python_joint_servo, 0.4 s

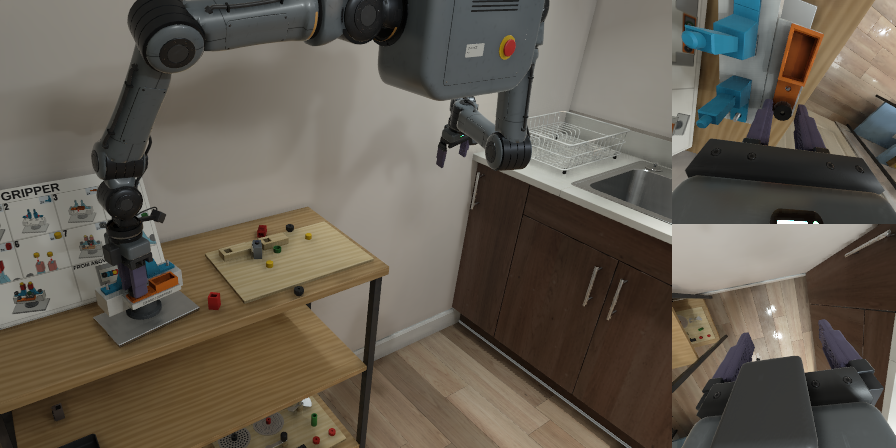R joints -14 -4 24 113 19 -80 -43, 350 -446 164, 24 -21 -95, -3 -98 21, 94. L joints 2 90 -63 82 -30 7 -168, 190 667 125, 0 0 -100, -96 -28 0, 32. Torso joints 776. Base. Camera -788 856 775, 72 -52 -47, -57 -82 4
right.servo_j([-0.250, -0.071, 0.415, 1.968, 0.331, -1.397, -0.748])
right.gripper.move(0.094)
left.servo_j([0.035, 1.571, -1.092, 1.426, -0.518, 0.126, -2.934])
left.gripper.move(0.032)
torso.move(0.776)
base.move(0.000, 0.000, 0.000)

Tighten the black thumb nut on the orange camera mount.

left.servo_j([0.034, 1.593, -1.092, 1.447, -0.517, 0.130, -2.906])
